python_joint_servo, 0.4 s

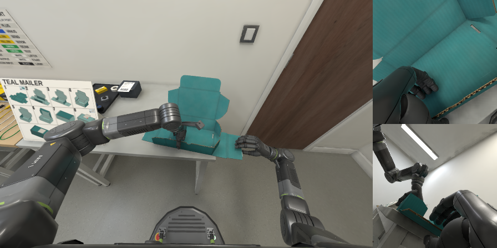R joints 14 22 14 64 123 -102 -95, 406 -250 852, 19 92 -34, 7 34 94, 26, tips 15 26 124, 21 67 125, 4 68 125, -12 68 122, -28 70 109. L joints 71 26 -80 107 53 -87 65, 425 31 876, -27 6 -96, -94 21 28, 52, tips 15 -14 124, 21 -80 125, 4 -83 125, -13 -79 121, -27 -82 109. Torso joints 294. Base. Camera 90 -1 1383, 67 1 -74, 1 -100 0
right.servo_j([0.249, 0.383, 0.247, 1.117, 2.155, -1.777, -1.652])
right.gripper.move(0.026)
right.move_thumb(0.015, 0.026, 0.124)
right.move_index(0.021, 0.067, 0.125)
right.move_middle(0.004, 0.068, 0.125)
right.move_ring(-0.012, 0.068, 0.122)
right.move_little(-0.028, 0.070, 0.109)
left.servo_j([1.243, 0.455, -1.397, 1.871, 0.929, -1.516, 1.141])
left.gripper.move(0.052)
left.move_thumb(0.015, -0.014, 0.124)
left.move_index(0.021, -0.080, 0.125)
left.move_middle(0.004, -0.083, 0.125)
left.move_ring(-0.013, -0.079, 0.121)
left.move_little(-0.027, -0.082, 0.109)
torso.move(0.294)
base.move(0.000, 0.000, 0.000)

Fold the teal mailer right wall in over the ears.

right.gripper.move(0.027)
right.move_index(0.021, 0.068, 0.125)
left.servo_j([1.237, 0.462, -1.401, 1.890, 0.931, -1.528, 1.151])
left.gripper.move(0.076)
left.move_thumb(0.015, 0.001, 0.124)
left.move_index(0.022, -0.094, 0.125)
left.move_middle(0.004, -0.094, 0.126)
left.move_ring(-0.013, -0.094, 0.121)
left.move_little(-0.027, -0.092, 0.108)
